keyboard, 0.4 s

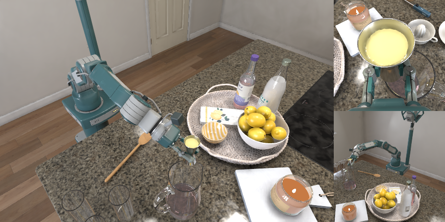R 67 502 342, 78 45 -43, -48 0 -88, 21. Base. Camera 776, -1 70 72, 100 1 0

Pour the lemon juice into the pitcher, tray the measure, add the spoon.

> d1 f1 w2 i1 e1 l1 x6
